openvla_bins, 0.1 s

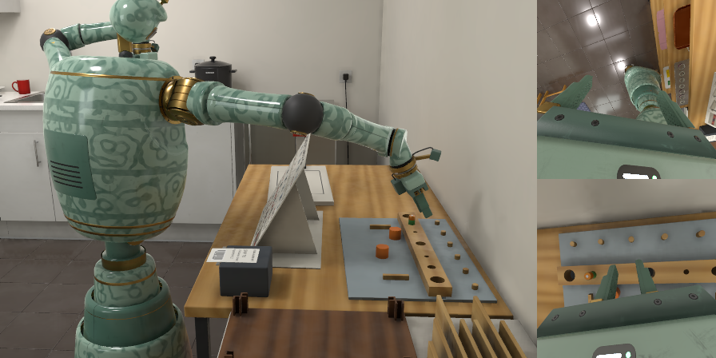R 410 81 1461, 47 83 30, 8 30 -95, 31. L -437 -323 1960, 2 96 28, 81 15 -56, 110. Base. Camera 609, -2 -96 -28

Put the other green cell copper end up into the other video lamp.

128 128 128 128 128 128 73 128 128 128 128 128 128 255 137 134 126
